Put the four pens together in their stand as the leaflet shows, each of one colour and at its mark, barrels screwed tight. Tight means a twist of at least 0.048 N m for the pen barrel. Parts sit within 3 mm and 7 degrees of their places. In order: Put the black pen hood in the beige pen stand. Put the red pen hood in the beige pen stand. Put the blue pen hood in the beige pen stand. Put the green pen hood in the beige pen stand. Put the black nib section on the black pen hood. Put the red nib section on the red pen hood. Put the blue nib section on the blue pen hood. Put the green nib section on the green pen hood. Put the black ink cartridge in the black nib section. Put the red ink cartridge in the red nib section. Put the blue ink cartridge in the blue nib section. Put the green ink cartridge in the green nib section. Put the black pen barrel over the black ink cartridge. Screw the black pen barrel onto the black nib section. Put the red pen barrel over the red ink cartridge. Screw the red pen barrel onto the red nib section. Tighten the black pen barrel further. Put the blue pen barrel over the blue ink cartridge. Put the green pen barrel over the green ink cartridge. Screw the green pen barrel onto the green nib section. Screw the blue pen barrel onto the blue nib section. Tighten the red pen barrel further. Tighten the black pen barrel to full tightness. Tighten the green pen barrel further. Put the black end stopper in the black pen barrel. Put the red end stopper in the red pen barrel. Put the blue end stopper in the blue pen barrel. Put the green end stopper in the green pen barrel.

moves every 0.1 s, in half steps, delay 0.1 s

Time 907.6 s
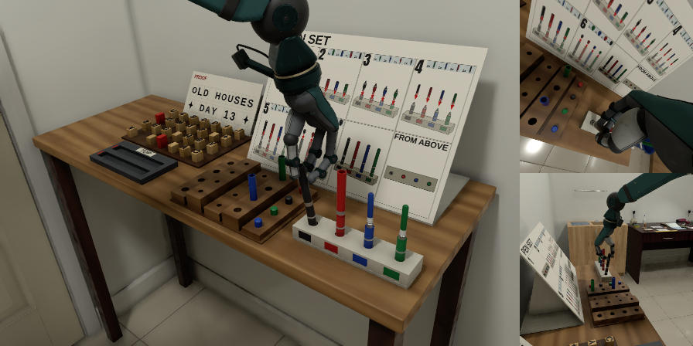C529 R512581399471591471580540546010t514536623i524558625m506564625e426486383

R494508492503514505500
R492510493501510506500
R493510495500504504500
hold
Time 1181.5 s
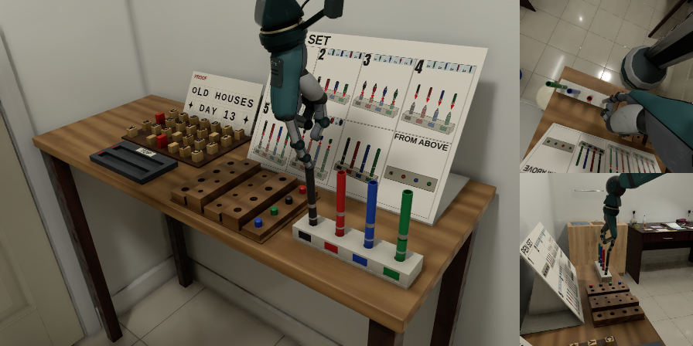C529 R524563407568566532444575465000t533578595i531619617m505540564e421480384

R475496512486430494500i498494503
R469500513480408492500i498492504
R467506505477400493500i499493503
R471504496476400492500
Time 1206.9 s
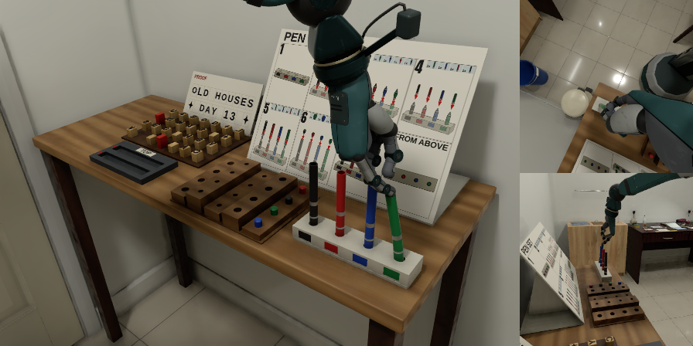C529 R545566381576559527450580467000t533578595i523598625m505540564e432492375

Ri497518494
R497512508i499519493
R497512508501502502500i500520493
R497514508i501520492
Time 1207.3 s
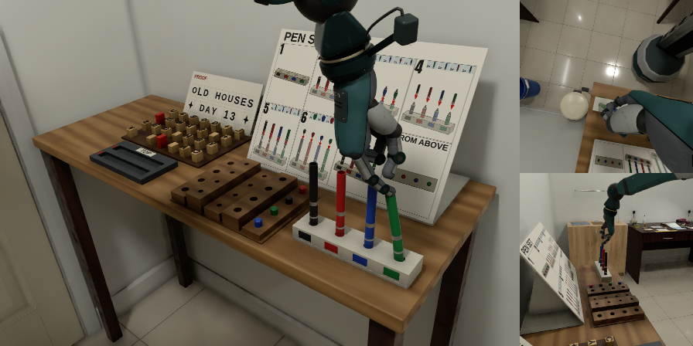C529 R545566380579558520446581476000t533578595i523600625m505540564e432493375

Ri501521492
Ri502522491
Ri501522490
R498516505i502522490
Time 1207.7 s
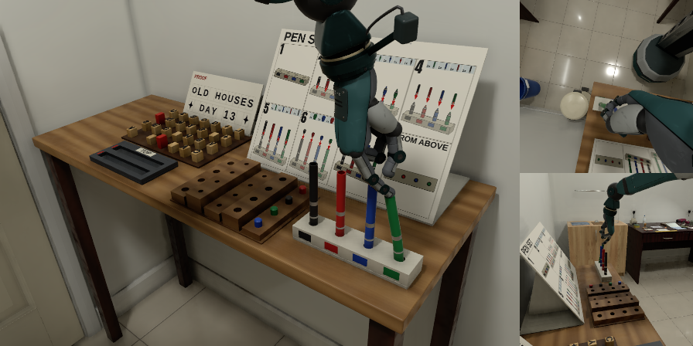C529 R546565380579558520446581476000t533578595i525603624m505540564e432493375

R505512506i503523489
R513508505502502499500i503524488
R519506506501502497500i504525487
R521506506501502497500
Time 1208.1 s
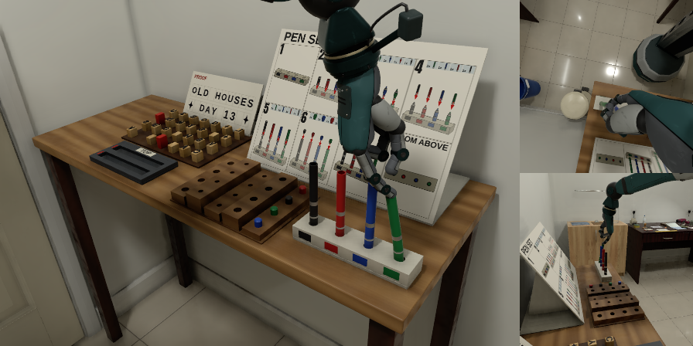C529 R547564381579558520446581476000t533578595i527608622m505540564e433494375

R522508505500502496500i504519489
R523510502501500493500i504518489
hold
R510516502i504512492
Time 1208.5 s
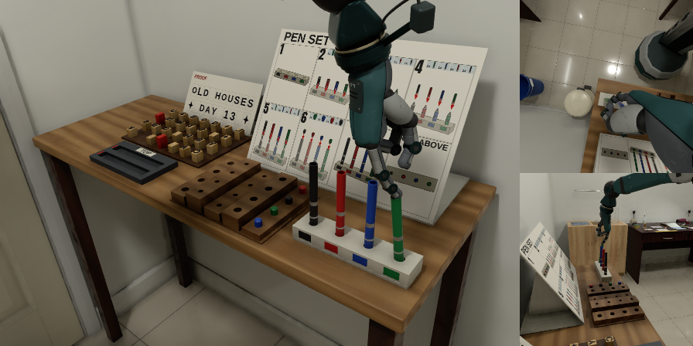C529 R551562381581556520449583477000t533578595i528620616m505540564e436498375

Ri504510494
Ri504508495
R504516503i504507496
R504514503i504507496
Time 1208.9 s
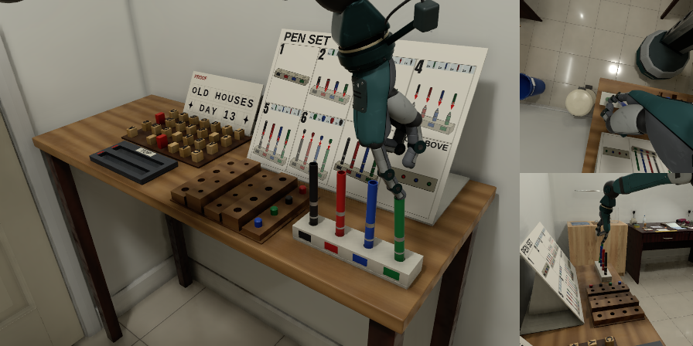C529 R552562381581556520449583477000t533578595i530620617m505540564e436499375

R504510503i503506496
R504506503i503503498
R502502504i502502499
R502498504499498498500i502500500
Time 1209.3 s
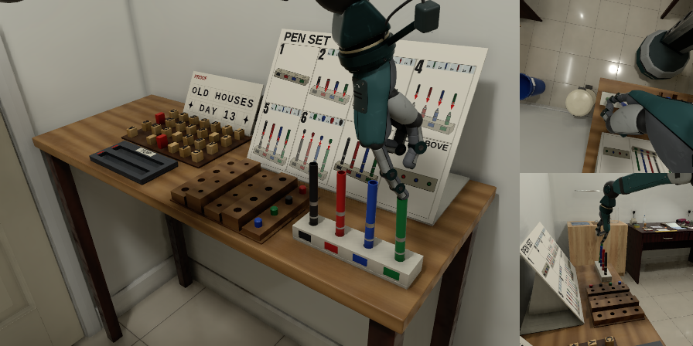C529 R552562381581556520449583477000t533578595i530618618m505540564e436498375

R497496508494480496500
R491496513485458496500i499498501
R481500516474432497500i498497501
R473506518468412498500i497495502
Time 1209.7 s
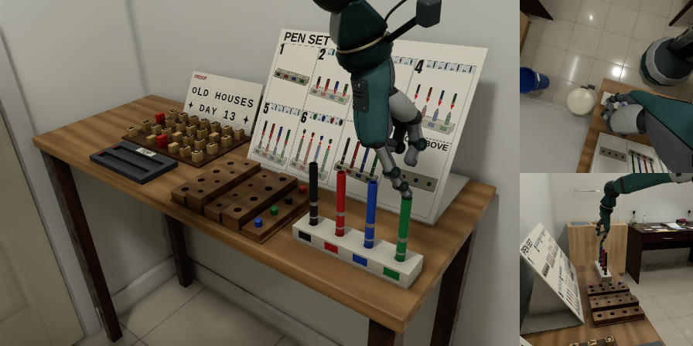C529 R551562382578556528454582466000t533578595i532618618m505540564e434496375

R469510515464402500500i498494502
R469510510462400499500
R466512503463402498500
R464510495463402498500i500499501
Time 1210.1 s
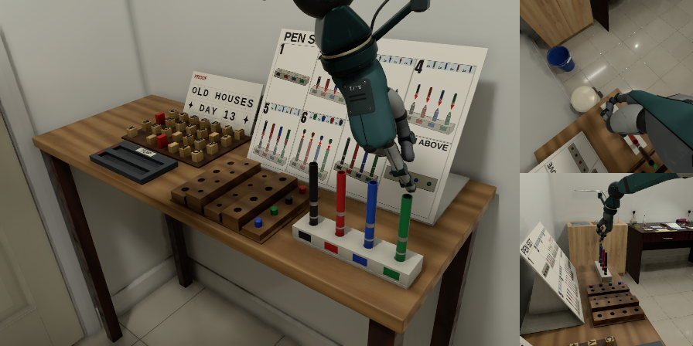C529 R544564386549566557492568428000t533578595i529611621m505540564e431491375

R465512488462402500500
R470512484462402500500
R474512479462404500500
R479506475464404500500
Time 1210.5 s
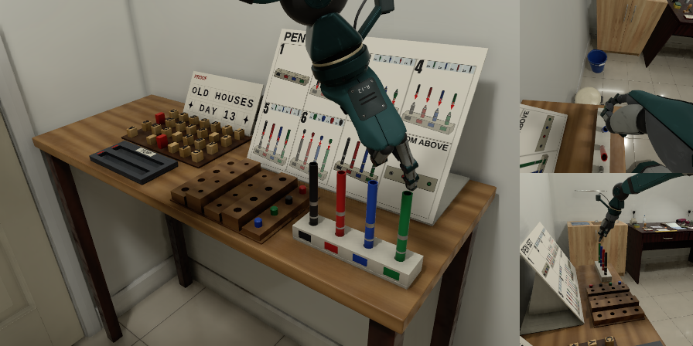C529 R535567384503583555553545428000t533578595i529610621m505540564e429488372

R483504470462404500500
R488504466462402500500
R496502464462402500500
R503498465462402500500
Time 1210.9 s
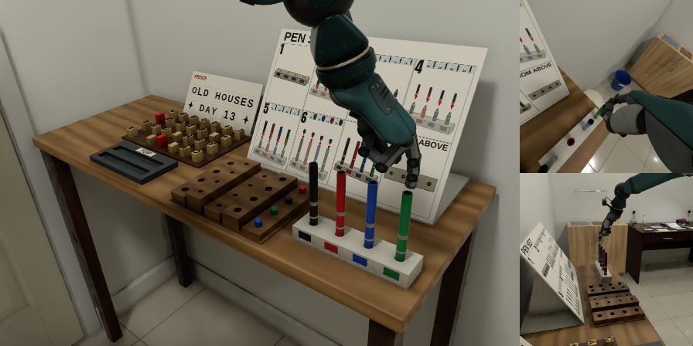C529 R531569377477593528587532463000t533578595i529610621m505540564e430489371

R510498466462402500500
R516496468462400500500
R521492470463400502500
R525490474463400502500
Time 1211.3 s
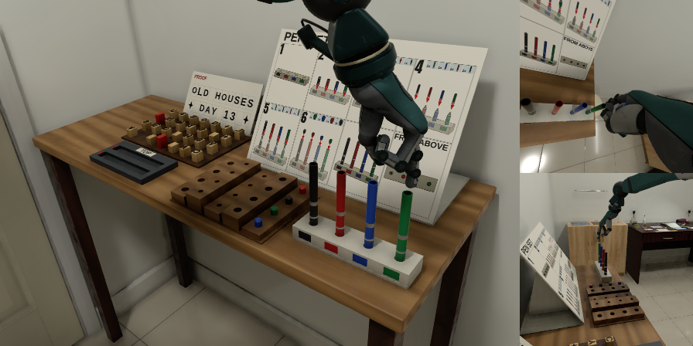C529 R533568368473595483593530521000t533578595i529610621m505540564e433494369

R531490481462398500500
R533490486462396500500
R536488491462396500500
R538488500462396500500
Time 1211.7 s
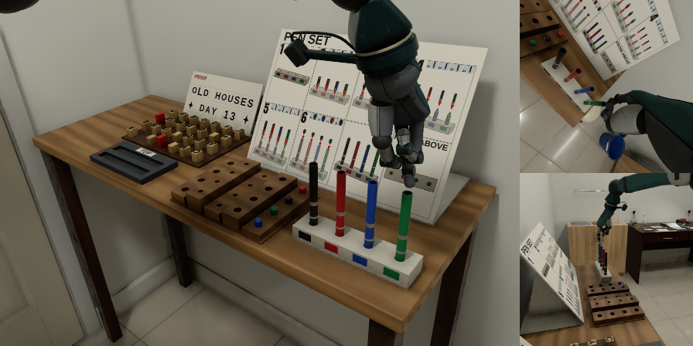C529 R540565363500585447558543569000t533578595i529610621m505540564e438501370

R535488508462394500500
R531490514462394500500
R526492521462396500500
R524494526464396500500
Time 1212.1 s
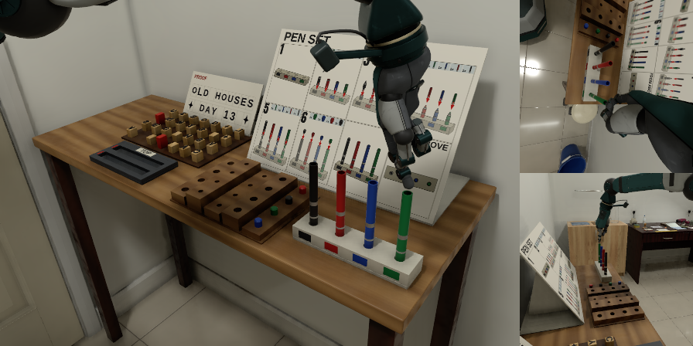C529 R548563364543570442500564577000t533578595i529610621m505540564e440508372

R518496531463394498500
R514496533463398498500
R508498530470416499500
R504498522478438500500
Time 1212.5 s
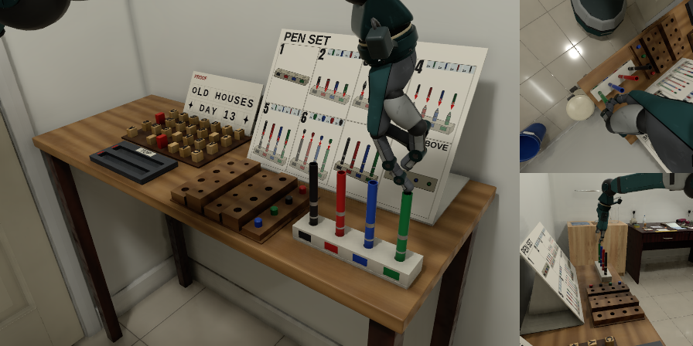C529 R554561372577557472455580539000t533578595i529610621m505540564e439505374

R499500512487466500500
R498500505496488500500
R500500500
hold
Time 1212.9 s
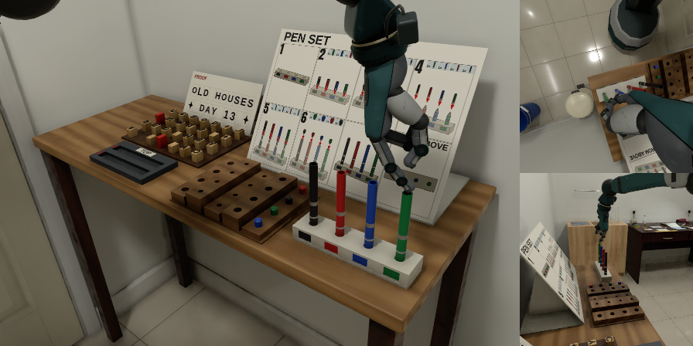C529 R554561375583555490447583516000t533578595i529610621m505540564e438503375

hold
hold
hold
R498502501
R496504502
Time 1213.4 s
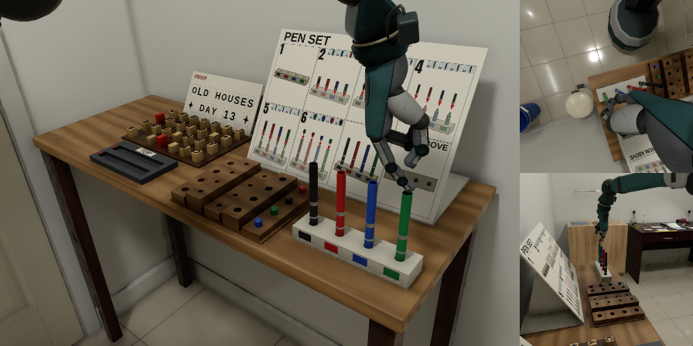C529 R554561375583555490447583516000t533578595i529610621m505540564e438503375

R497506504
R499508503
R500508500
R500508500
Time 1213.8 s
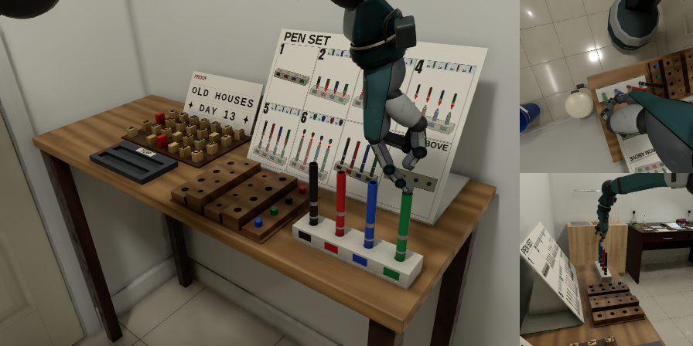C529 R554562376583555490447583517000t533578595i529610621m505540564e438503375

R500506500
R500508500
R502508499
R502508499
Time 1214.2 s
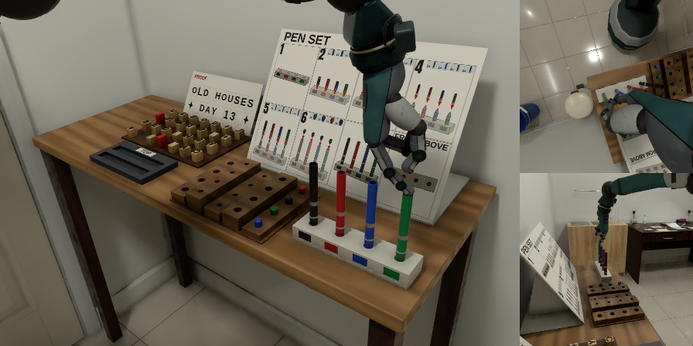C529 R554563376583555490447583517000t533578595i529607623m505540564e438503375

R500508500
R496510500i500504498
R492510497499500503500
R489510496
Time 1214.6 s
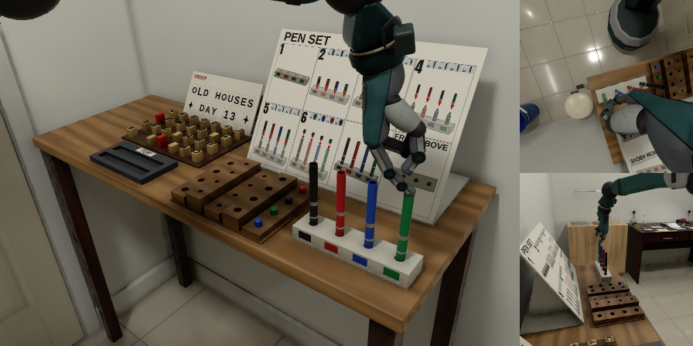C529 R553564376583555490447583517000t533578595i528605623m505540564e438503375

R488510497500500504500i500507497
R485512496500500504500i501508497
R488512497500500504500i501509497
R488514497i501509497
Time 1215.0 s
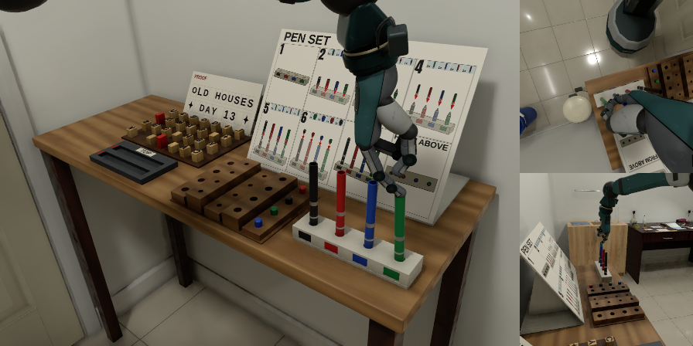C529 R551564375581558490444581516000t533578595i528604623m505540564e437500375

R492514497i501509496
R494514496i501510496
R499512498500500500500i502511496
Ri502513496
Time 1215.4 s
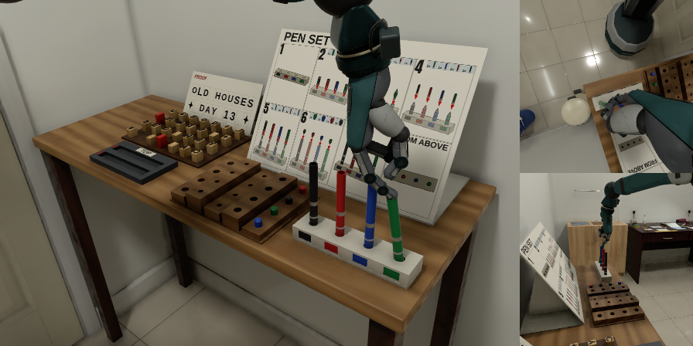C529 R548565375580559490443581516000t533578595i527603622m505540564e436498375

Ri503514495
Ri503515495
Ri504516494
Ri504517494
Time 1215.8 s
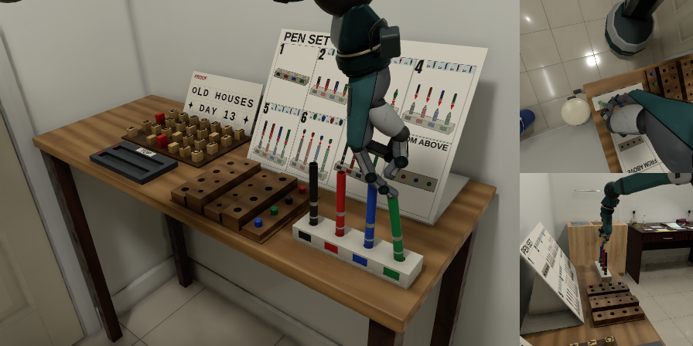C529 R548565375580559490443581516000t533578595i527603623m505540564e436498375

Ri504518493
Ri505518492
R500514496501504502500
R497514486507526501500i505518492
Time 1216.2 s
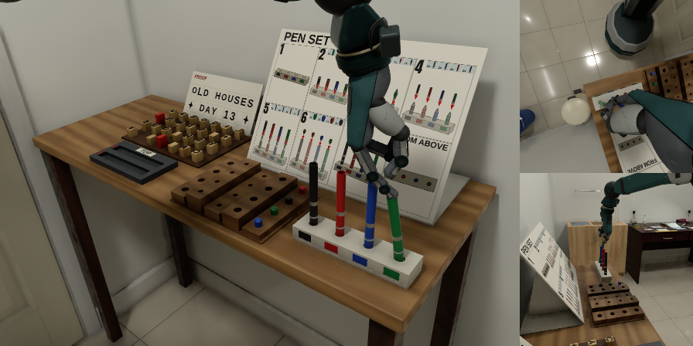C529 R548564375580559490443581516000t533578595i528605623m505540564e436498375

R497516475513550500500i505520491
R493516468518562500500i505521490
R492520466519564502500i505519491
R490522465519566502500i506519490
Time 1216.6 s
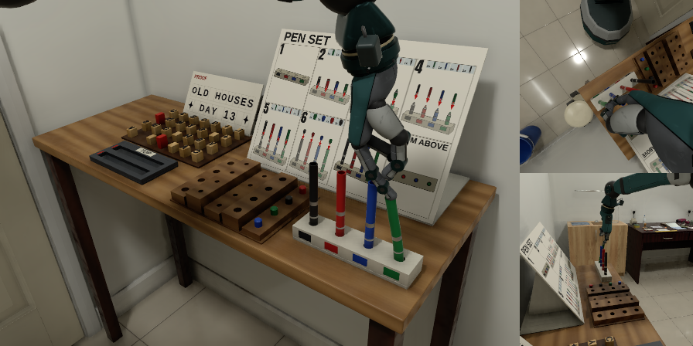C529 R548564370573561469453578543000t533578595i527607623m505540564e437500374

R485522465519566502500
R483522466518564500500i507516491
R482522467518562500500i509520488
R480524468519562502500
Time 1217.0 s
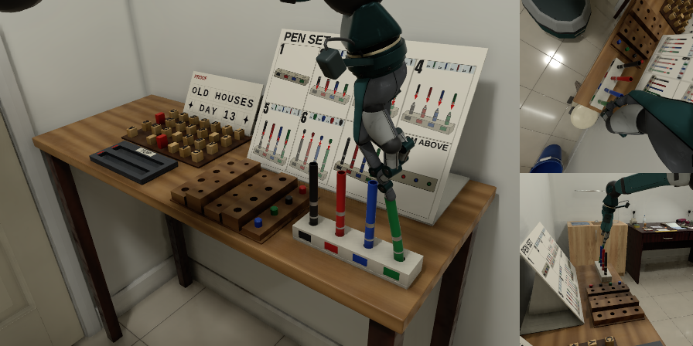C529 R544565364553567448480569569000t533578595i524610623m505540564e437500372

R478526468519564502500i509518488
R475528472519564502500i510513491
R474528475519562502500i510511491
R474528479519562502500i511510491
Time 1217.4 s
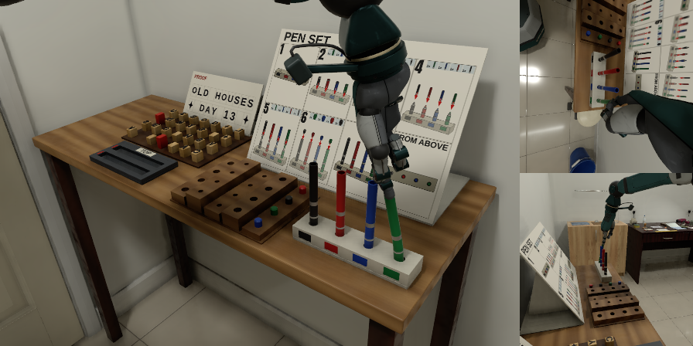C529 R539567361527575440516558580000t533578595i524617619m505540564e436499370

R474528479519562502500i511507493
R473528482520562504500i512506492
R472528483518560505500i512504495
R472528487520562504500i512500498
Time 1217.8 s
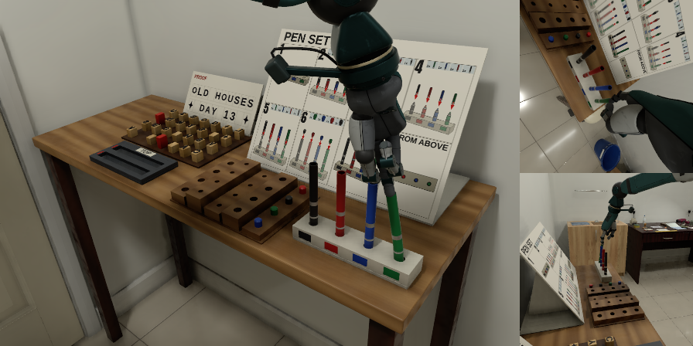C529 R533569361498585447556545570000t533578595i529620614m505540564e433494369

R471526492520562504500i512501499
R474526497520562504500i510501500
R474526502520560504500i507500501
R475526508521560506500i506498502
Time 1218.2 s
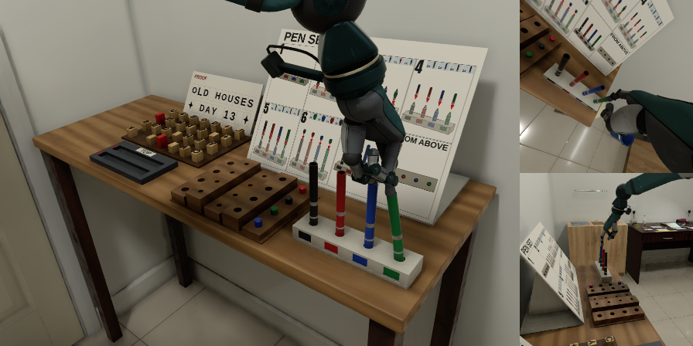C529 R528571363481591463581536547000t533578595i534621614m505540564e431491369

R478526511521560506500i505497502
R482524513521560506500i504494503
R483522515521562507500i504494503
R485520519521562507500i503494503
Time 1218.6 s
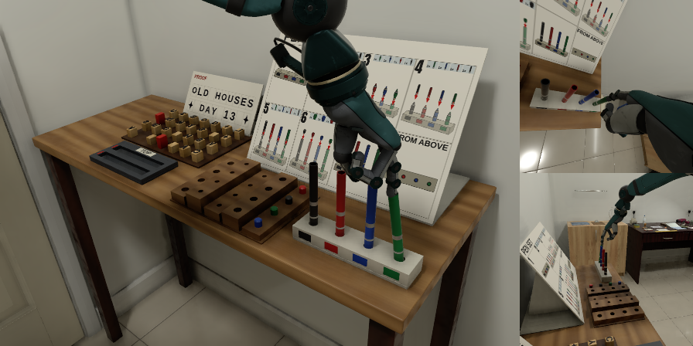C529 R524572368472595489595529513000t533578595i536619616m505540564e428487369

R489518523521562507500i502493504
R493518526521562507500i496494504
R495516527522562509500i495494504
R498516528522562509500i494494504
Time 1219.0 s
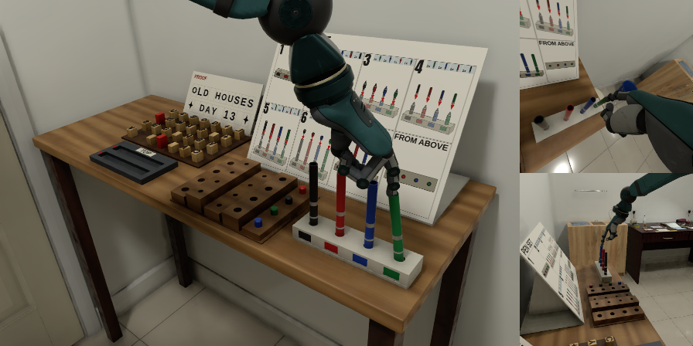C529 R523573375475594521591531471000t533578595i537616618m505540564e426484370

R501514529522562509500i494497502
R503512530522564509500i493495503
R508512530524564508500i493494503
R510512529522564509500i492494503
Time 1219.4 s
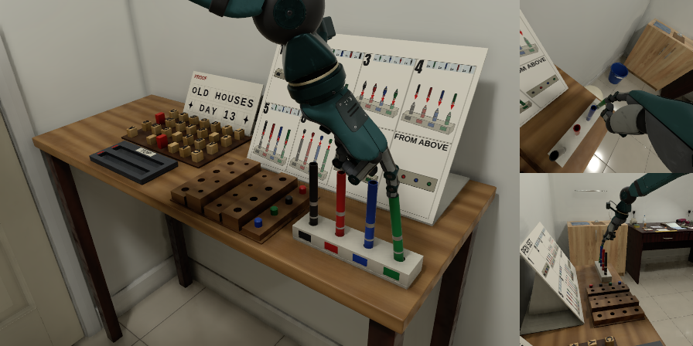C529 R525572380487590542574537444000t533578595i535614619m505540564e425484371

R511510528522564509500i492493503
R514510529525566510500i491494503
R514510529524566508500i491494503
R515510526524566508500i491495503
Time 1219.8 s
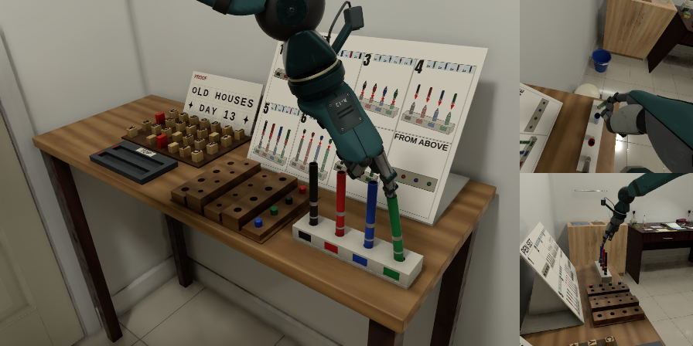C529 R529571385509581558544549425000t533578595i533609621m505540564e426484372

R519510524524566508500i491497502
R519510522524568508500i490499501
R520510519522566509500i492502499
R519510517522566509500i492504499
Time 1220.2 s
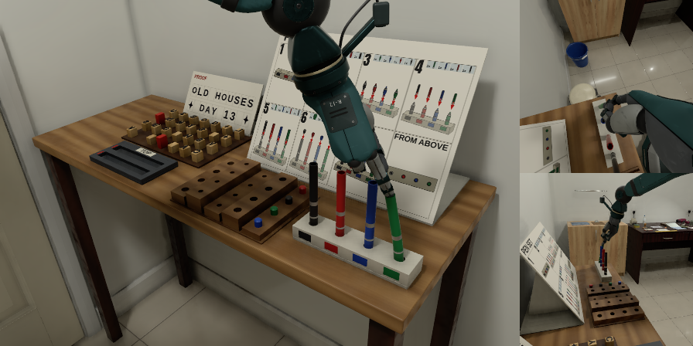C529 R534569386535571561508562422000t533578595i530603624m505540564e427485374

R520510515523566507500i492505498
R519510511523568507500i491507498
R520510508523568507500i491509497
R520510504523568507500i492511496
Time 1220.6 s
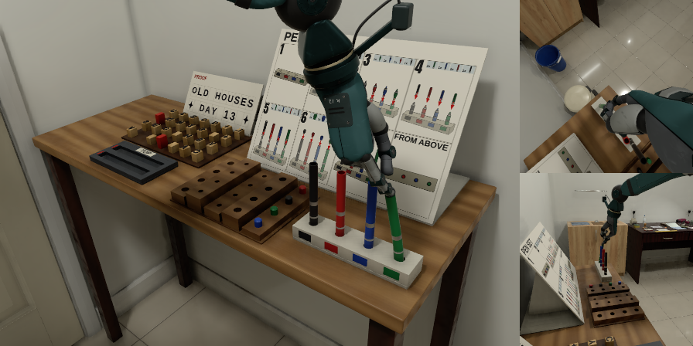C529 R541567385561563547470574440000t533578595i527599625m505540564e430489375

R518510500522568505500i494513495
R517508498521568503500i495514495
R514508497520562504500
R509510500512542503500i496515495
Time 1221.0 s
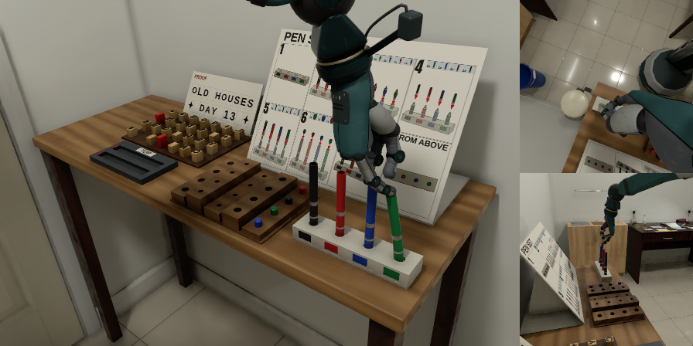C529 R545566381576559527450580466000t533578595i524599624m505540564e432492375

Ri497516495
R498512510503506501500i498518494
Ri498519493
Ri499517494
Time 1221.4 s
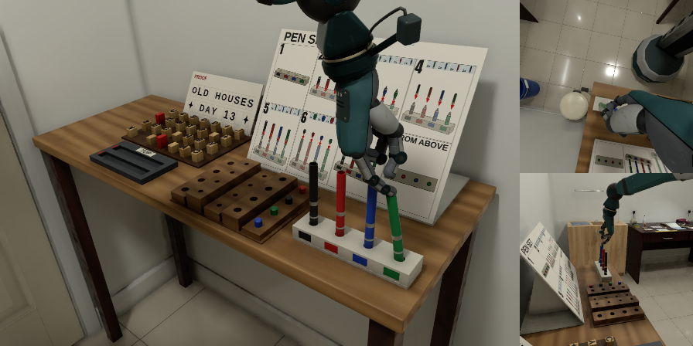C529 R546566380578559520446581476000t533578595i523600624m505540564e433494375

R498514510i500519493
Ri501520493
Ri501521492
Ri502522491
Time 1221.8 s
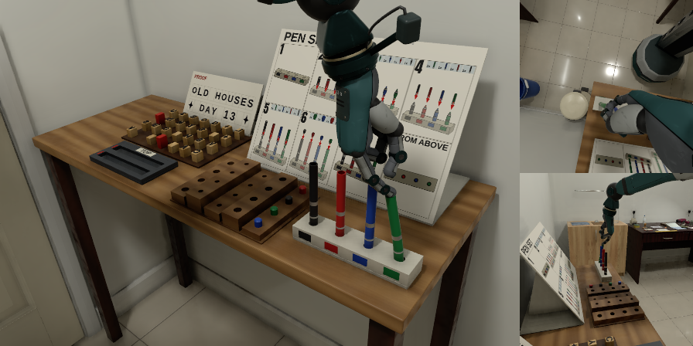C529 R546565380578559520446581476000t533578595i525603623m505540564e433494375

R506512508500502500500i503522490
R515508508501502497500i503523490
R521506506i503524489
R520508504501502497500i503522489
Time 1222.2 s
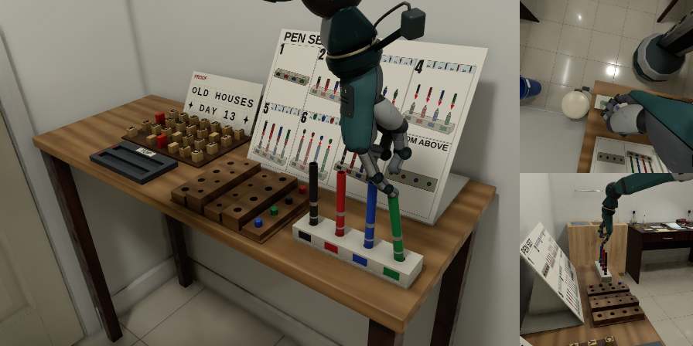C529 R548564381579558520447581476000t533578595i528611621m505540564e434496375

R522510505502502495500i502520488
R522512505501500493500
R515514504i502515490
hold
